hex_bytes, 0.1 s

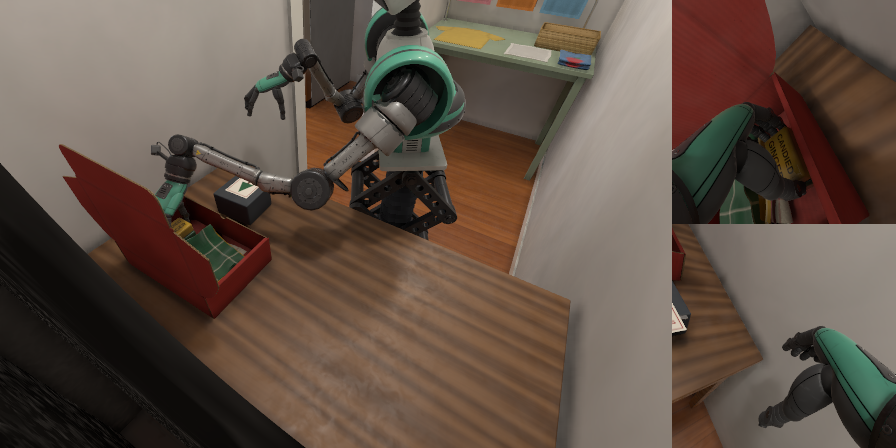R -206 511 1016, -14 99 0, -99 -14 -7, 90, tips 15 -6 125, 21 99 126, 3 99 125, -12 100 121, -28 100 105. L -407 642 616, 6 100 -8, 51 4 86, 70, tips 15 -3 124, 21 -87 125, 4 -88 126, -12 -88 122, -28 -83 109. Base. Camera 694, 3 70 71, 100 -4 0

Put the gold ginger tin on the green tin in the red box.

80080080080080080011A8008008008008008008008008008008008008008008008068008028008008006E0800800800800800800800800800800800800800800800800800800
